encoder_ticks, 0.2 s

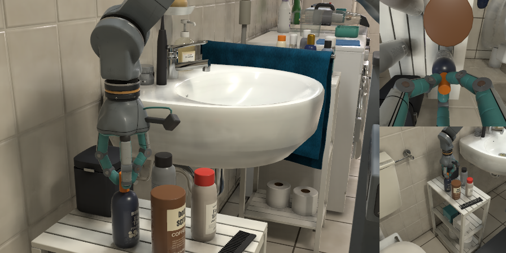R joints 72 47 94 -12 45 -56, 222 -515 790, 0 -1 -100, 88 -47 0, 10, tips 0 -11 146, 13 7 145, -12 8 146. Torso joints 455. Camera 884 -137 1125, -89 -34 -30, -36 93 1
2873,2582,3116,1911,2562,1408,10,0,-11,146,13,7,145,-12,8,146,455

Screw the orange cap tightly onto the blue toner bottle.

2870,2589,3117,1910,2558,1840,0,-1,7,136,-10,-3,132,13,-7,128,455
